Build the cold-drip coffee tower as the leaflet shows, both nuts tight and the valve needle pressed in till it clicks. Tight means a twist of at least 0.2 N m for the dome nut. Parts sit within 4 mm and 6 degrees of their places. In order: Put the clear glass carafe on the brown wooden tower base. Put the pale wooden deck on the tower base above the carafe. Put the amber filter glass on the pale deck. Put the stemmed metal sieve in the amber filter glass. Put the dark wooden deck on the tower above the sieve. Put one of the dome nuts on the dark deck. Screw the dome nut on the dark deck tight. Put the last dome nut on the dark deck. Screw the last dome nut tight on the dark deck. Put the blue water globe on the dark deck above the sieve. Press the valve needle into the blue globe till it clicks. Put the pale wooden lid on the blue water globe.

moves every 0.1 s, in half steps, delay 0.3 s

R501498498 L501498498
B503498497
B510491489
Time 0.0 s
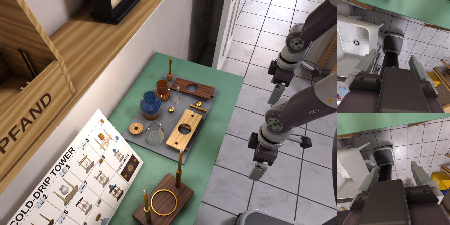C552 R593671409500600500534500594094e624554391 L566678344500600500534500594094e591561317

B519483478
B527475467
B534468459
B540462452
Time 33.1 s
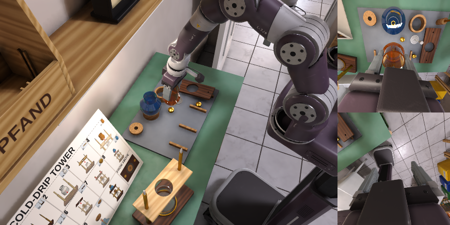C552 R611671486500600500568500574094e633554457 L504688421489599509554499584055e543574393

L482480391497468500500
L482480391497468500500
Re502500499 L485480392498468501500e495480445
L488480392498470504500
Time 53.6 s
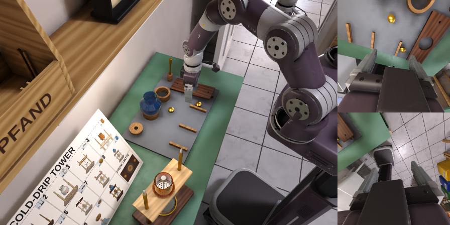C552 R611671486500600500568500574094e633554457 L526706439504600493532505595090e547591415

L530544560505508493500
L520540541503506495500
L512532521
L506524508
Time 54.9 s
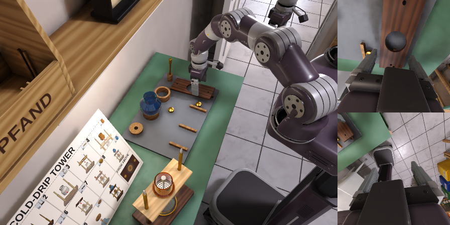C552 R611671486500600500568500574094e633554457 L538726467510599495543500590090e554616428

hold
hold
hold
L499498496
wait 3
L500512497
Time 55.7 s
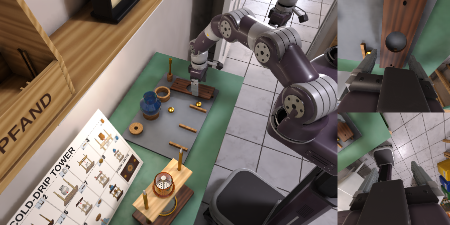C552 R611671486500600500568500574094e633554457 L538726466510599495543500590090e554616428

L499524496
L500522497
L503514498
hold
hold
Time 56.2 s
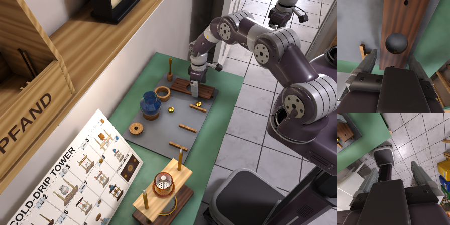C552 R611671486500600500568500574094e633554457 L538728466510599495543500590090e553619428

L500498497
L500500497500500500481
hold
hold
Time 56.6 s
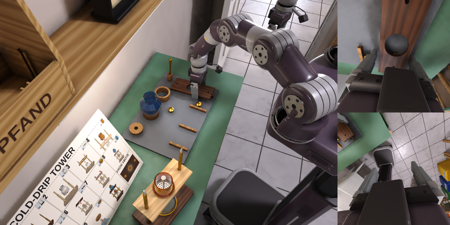C552 R611671486500600500568500574094e633554457 L538731466510599495543500590090e553620429

hold
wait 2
L500476497
L499452493500498500500
L496440475500492503500
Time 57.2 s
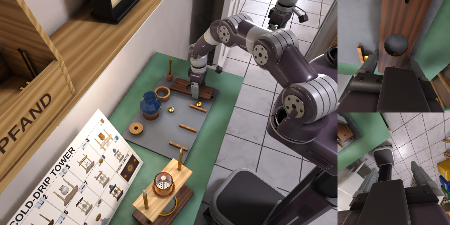C552 R611671486500600500568500574094e633554457 L538731466510599495543500590079e553621429

L491440453498486504500
L483438434496482508500
L479440419495478509500
L480440414495476507500
